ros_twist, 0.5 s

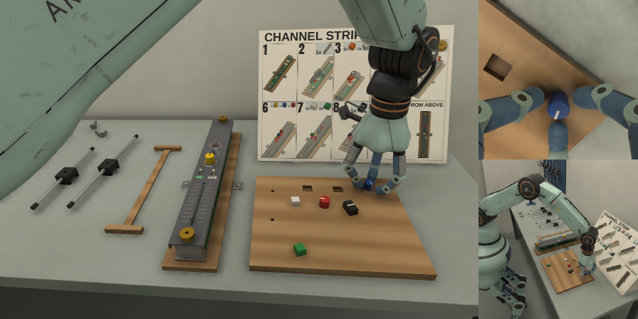R 525 -267 18, 0 0 -100, 41 -91 0, 29, tips 0 -22 147, 20 12 146, -20 11 147. Base. Camera -7 -226 404, 76 34 -56, 38 -92 -5

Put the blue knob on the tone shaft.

twist: {linear: {x: -0.001, y: 0.002, z: 0.000}, angular: {x: 0.00, y: 0.00, z: 0.00}}
gripper: {position: 0.018}
thumb: {thumb_x: 0.000, thumb_y: 0.012, thumb_z: 0.000}
index: {index_x: -0.008, index_y: -0.004, index_z: 0.000}
middle: {middle_x: 0.010, middle_y: -0.007, middle_z: 0.000}
cmd_vel: {linear: {x: 0.000, y: 0.000}, angular: {z: 0.000}}
